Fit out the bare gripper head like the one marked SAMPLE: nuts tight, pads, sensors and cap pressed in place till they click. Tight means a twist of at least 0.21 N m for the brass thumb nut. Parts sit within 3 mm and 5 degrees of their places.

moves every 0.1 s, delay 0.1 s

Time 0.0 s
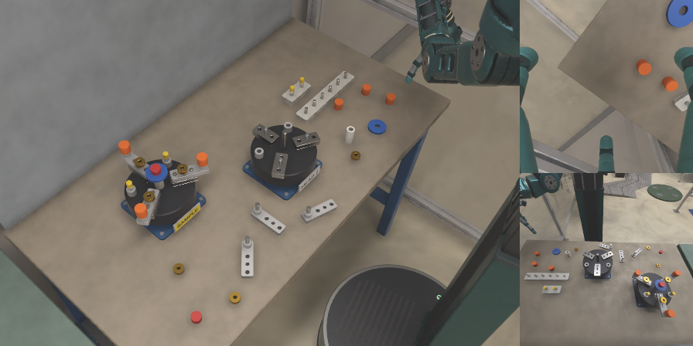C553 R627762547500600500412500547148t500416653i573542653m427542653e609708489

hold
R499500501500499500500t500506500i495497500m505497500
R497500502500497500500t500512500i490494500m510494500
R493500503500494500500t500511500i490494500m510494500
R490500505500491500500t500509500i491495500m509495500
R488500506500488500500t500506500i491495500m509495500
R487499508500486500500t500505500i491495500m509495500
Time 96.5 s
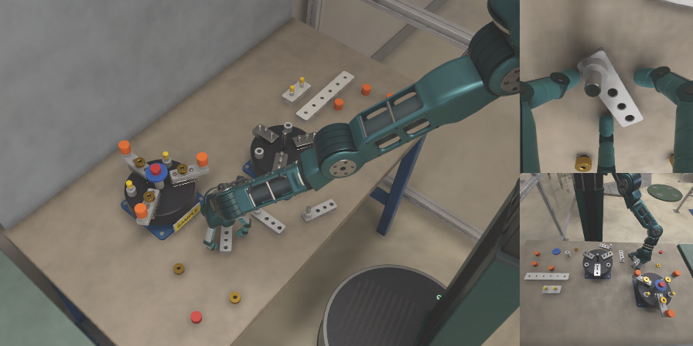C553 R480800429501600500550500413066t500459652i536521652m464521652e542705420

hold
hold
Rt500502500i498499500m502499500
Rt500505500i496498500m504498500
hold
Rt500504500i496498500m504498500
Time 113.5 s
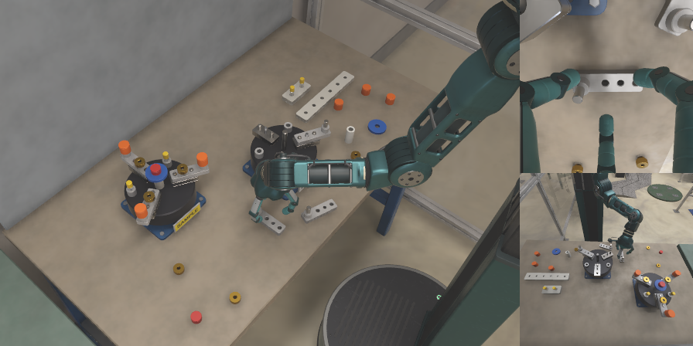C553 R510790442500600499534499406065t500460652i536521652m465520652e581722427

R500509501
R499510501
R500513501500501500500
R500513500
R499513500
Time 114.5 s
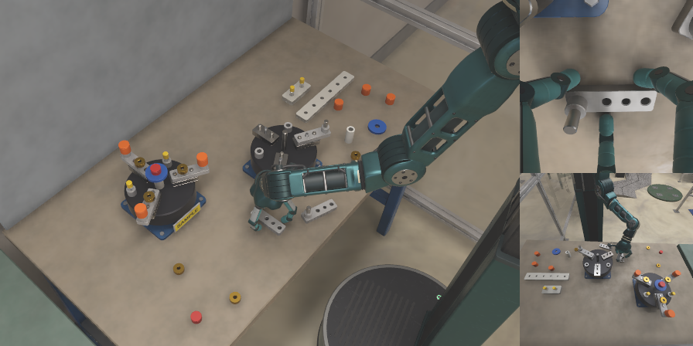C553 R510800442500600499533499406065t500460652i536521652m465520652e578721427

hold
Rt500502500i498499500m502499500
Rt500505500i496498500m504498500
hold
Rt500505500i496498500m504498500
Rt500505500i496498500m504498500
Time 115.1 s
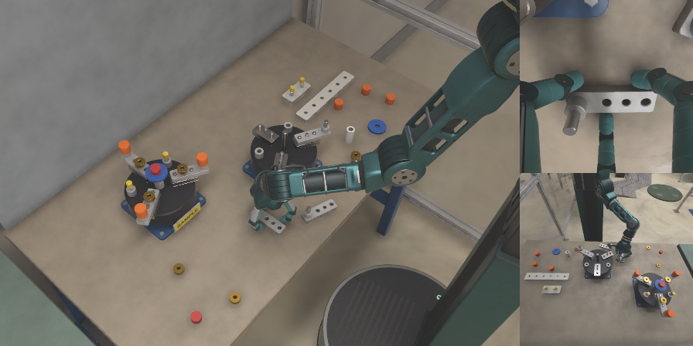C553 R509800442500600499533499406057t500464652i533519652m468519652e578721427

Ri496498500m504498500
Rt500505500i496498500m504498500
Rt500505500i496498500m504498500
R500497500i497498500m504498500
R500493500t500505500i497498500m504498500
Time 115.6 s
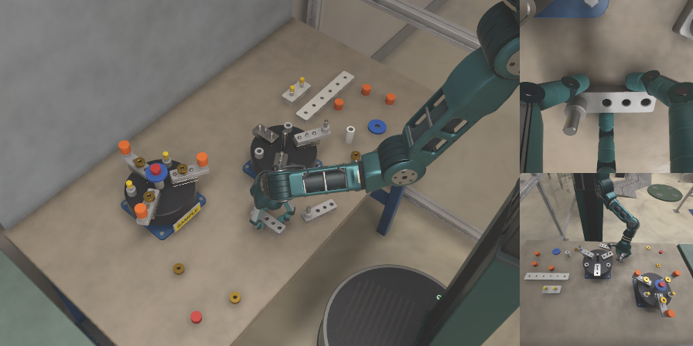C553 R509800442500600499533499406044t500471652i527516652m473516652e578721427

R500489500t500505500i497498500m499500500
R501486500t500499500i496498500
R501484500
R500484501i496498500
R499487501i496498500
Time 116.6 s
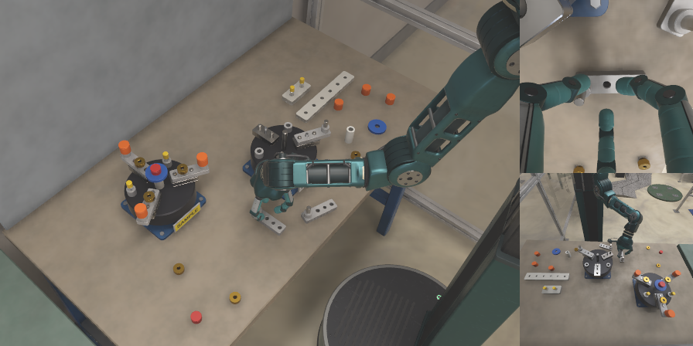C553 R510790442500600499533499406037t500471652i517510652m473516652e581722427

R500501500t500498500i509505500m501499500
R500502500t500493500i515509500m496502500
R500504500t500490500i517510500m493504500
R500505499
R500507499
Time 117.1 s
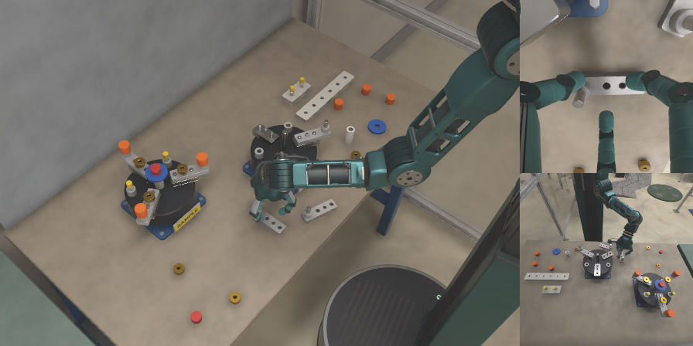C553 R510792442500600499533499406055t500463653i530517652m469518653e581722427

R499508499
R500510500
R500510499
R500510499
R500509499
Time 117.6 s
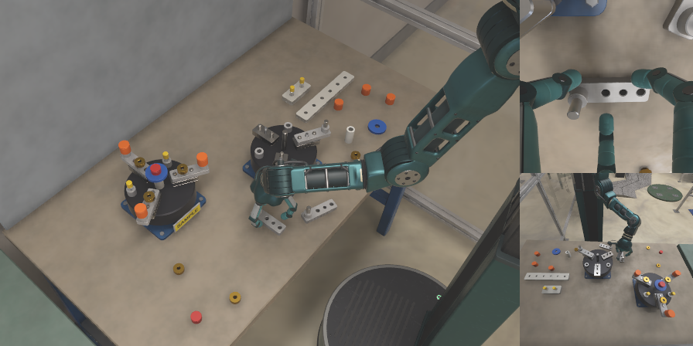C553 R510796442500600499533499406061t500461652i534519652m466520653e579721427

R500508500
R500506500
R500504500
hold
hold
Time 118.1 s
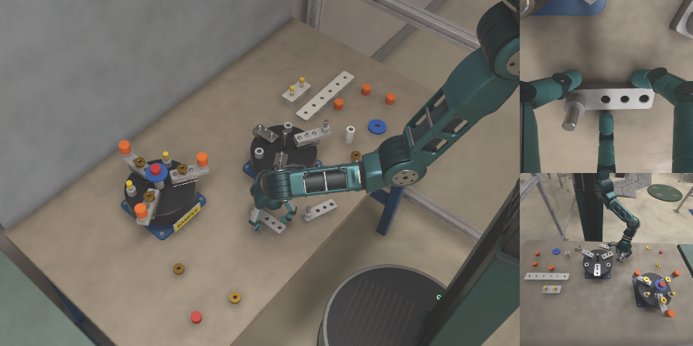C553 R510800441500600499533499406061t500461652i534519652m466520653e578721427

hold
Rt500505500i496498500m504497500
hold
Rt500505500i496498500m504497500
Rt500505500i496498500m504497500
Rt500505500i496498500m504497500
Rt500505500i496498500m504497500
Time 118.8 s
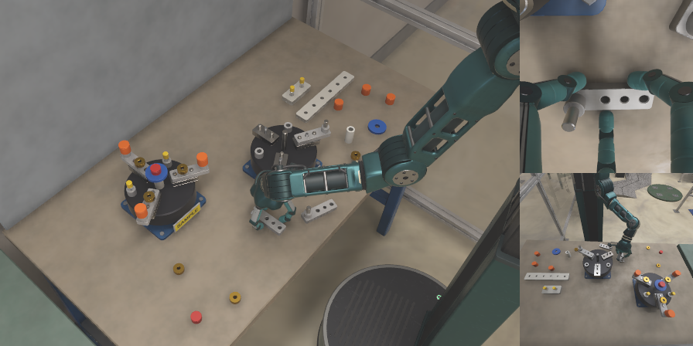C553 R510800441500600499533499406050t500467652i529517652m471517652e578721427

Rt500505500i496498500m504497500
Rt500505500i496498500m504497500
Rt500499500i496498500m500500499
Rt500499500i496497500
Ri495497500
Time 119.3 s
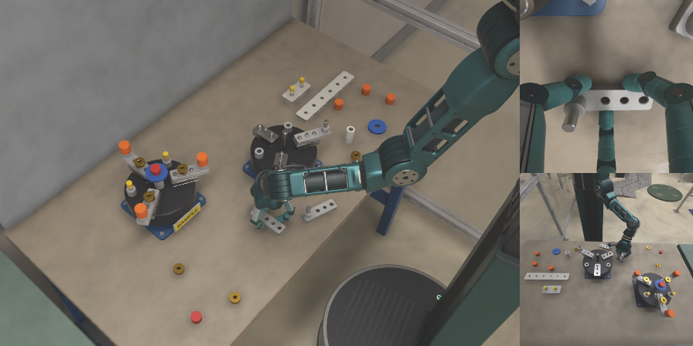C553 R510800441500600499533499406041t500472653i525514653m474515653e578721427

Ri495497500
Rt500501499i498499499
Rt500507498i493496497m507496498
Rt500511496i487493493m513492495
Rt500513495i484491492m517490493
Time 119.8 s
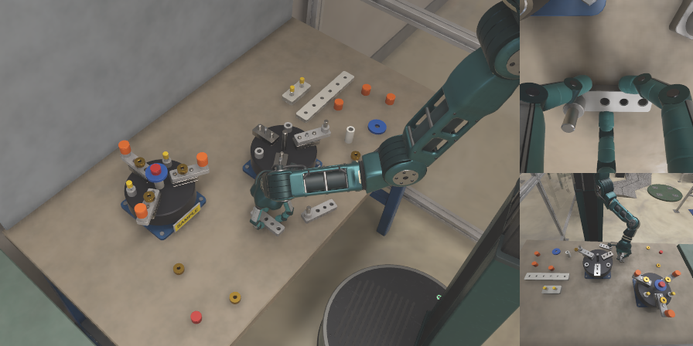C553 R510800441500600499533499406036t500475652i520512652m473516652e578721427

hold
hold
hold
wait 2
R500498500
R500495500t500505498
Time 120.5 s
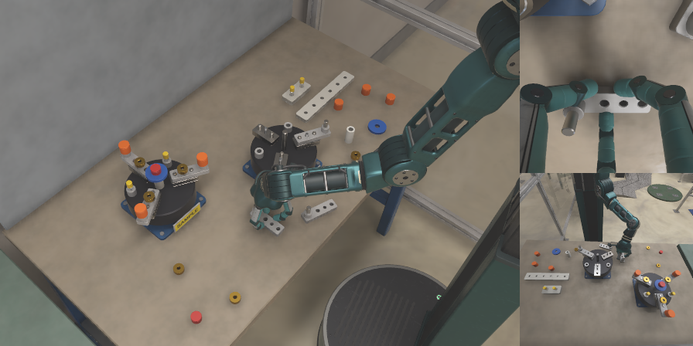C553 R510800441500600499533499406030t500481649i516509650m472516652e578721427

R500493500
R500491500
R500490500
R500491500
R500492500
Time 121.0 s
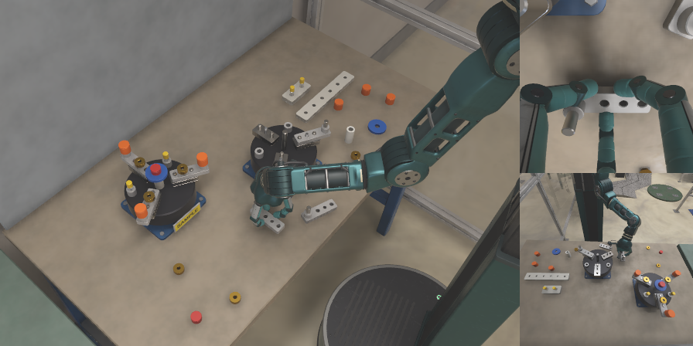C553 R510796441500600499533499406030t500481650i516509650m472516652e579721427

R500494500
R500496500
hold
hold
hold
R500497500
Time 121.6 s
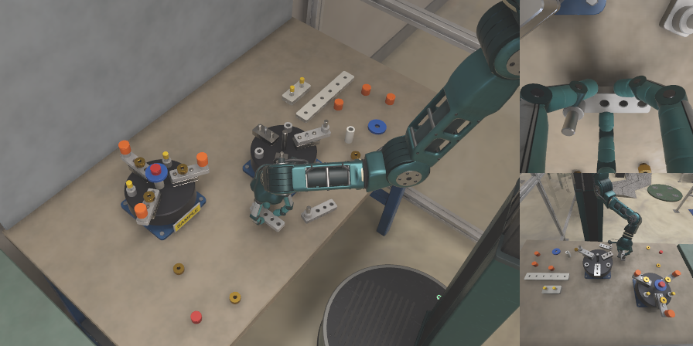C553 R510794441500600499533499406030t500481650i516509650m472516652e580721427

R500495500
R500492500
R500489501
R500484500
R500480500
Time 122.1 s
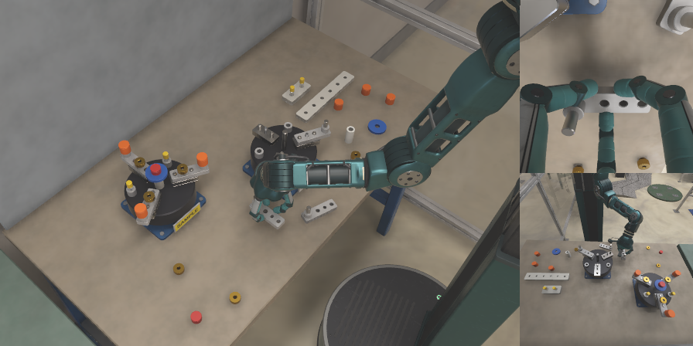C553 R510790442500600499533499406030t500481650i516509650m472516652e581722427

R499476500
R498473501
R496472505
R494473509500500501500
R492476514
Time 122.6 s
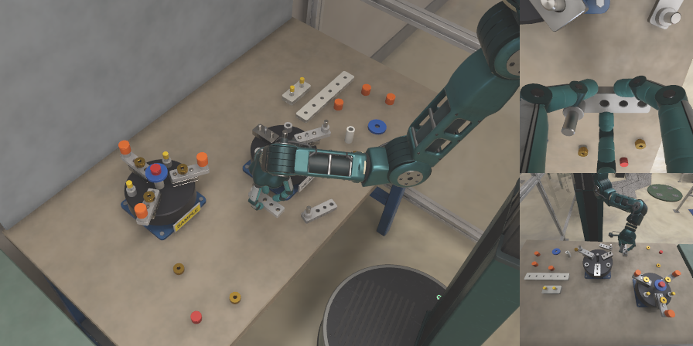C553 R508776443500600499533499406030t500481650i516509650m472516652e581722427

R491480518499500500500
R489483521
R488485522
R489486523500500501500
R490487524
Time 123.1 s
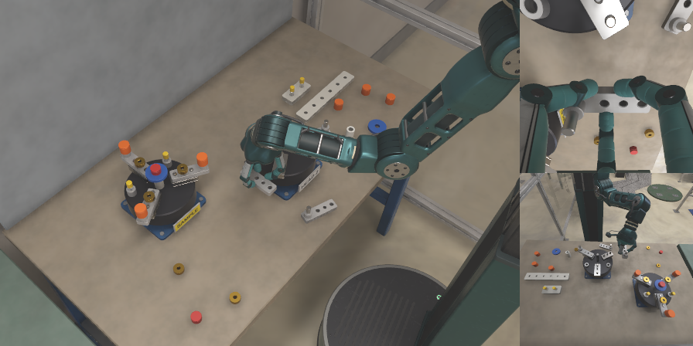C553 R503767453499600498533499406030t500481650i516509650m472516652e575720430

R491489525
R494492527500500501500
R496494528
R499497528
R502499527500500501500
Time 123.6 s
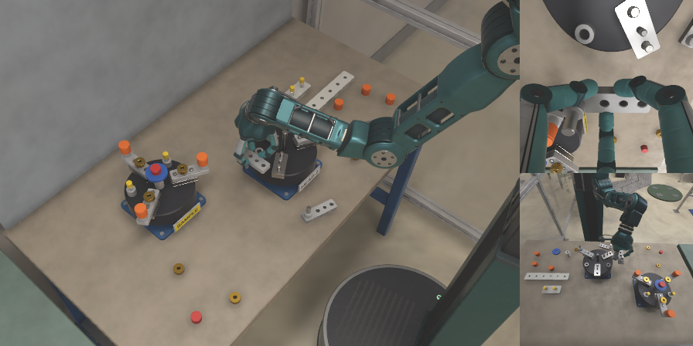C553 R499763467498600498533499406030t500481650i516509650m472516652e570717436

R505501527
R506502527
R505502528500500501500
R506502528
R506501529
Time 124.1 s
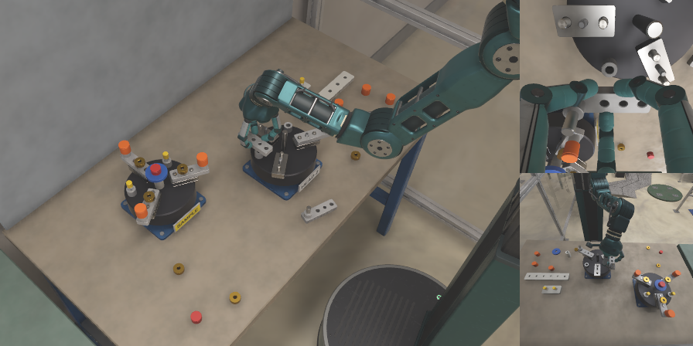C553 R502764481496600497533498406030t500481650i516509650m472516652e570716442

R506502530500499500500
R505502529
R505502526
R504501522
R503500517
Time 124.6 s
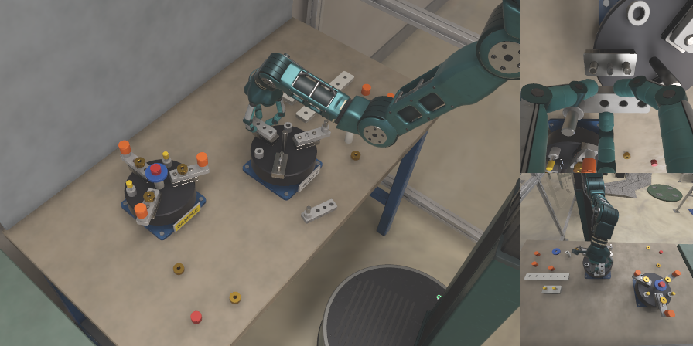C553 R504765496497600497534498406030t500481650i516509650m472516652e570714448

R502500513
R502500509
R502499507
hold
R500499501
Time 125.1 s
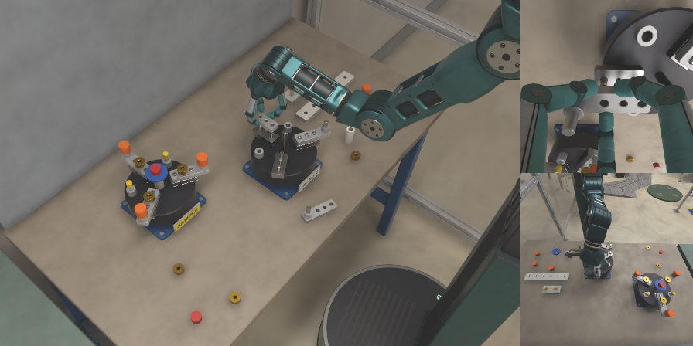C553 R505765502497600497534498406030t500481650i516509650m472516652e569713452

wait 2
R500500500
R500502500
R500503500
R499504500
R499505500
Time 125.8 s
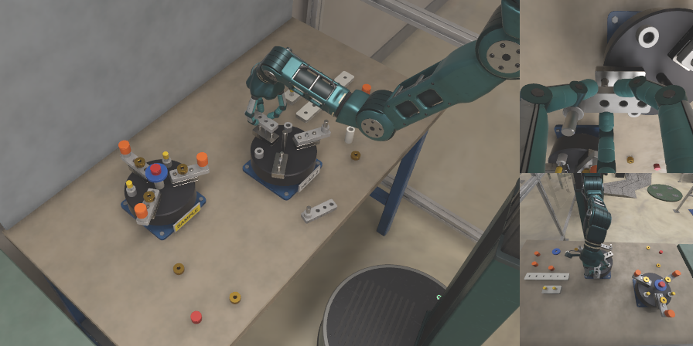C553 R505766502497600497534498406030t500481650i516509650m472516652e569713452

R500504500
R501503501
R501502501
R501502500
R500502499
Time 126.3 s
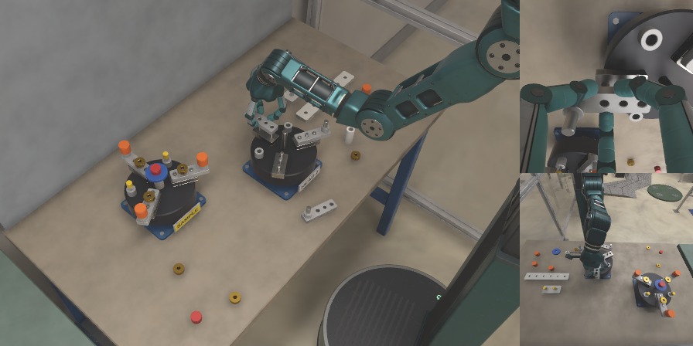C553 R505768502497600497534498406030t500481650i516509650m472516652e569713452

R500502499499499500500
R500502500
R500502501
R500502500
R500501500
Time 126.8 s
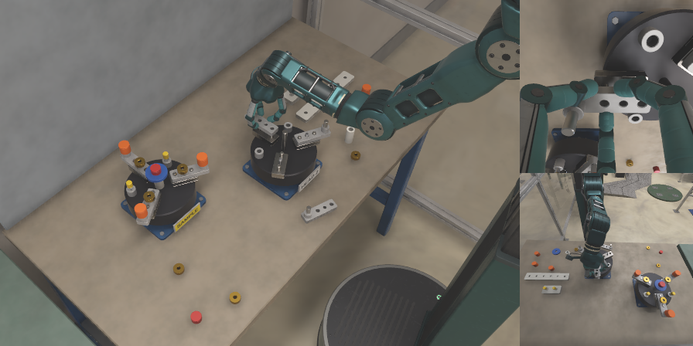C553 R505769502497600496535498406030t500481650i516509650m472516652e569713452

R500501500
R500502500
R500502500
R500502500
R500502500
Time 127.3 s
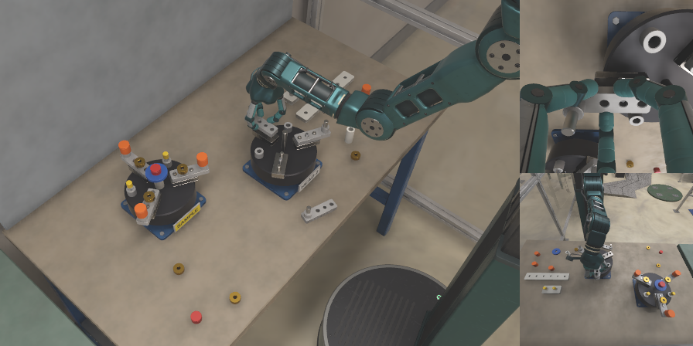C553 R505770502497600496535498406030t500481650i516509650m472516652e569713452

R500502500
hold
R500501500
R500502500
R501502500
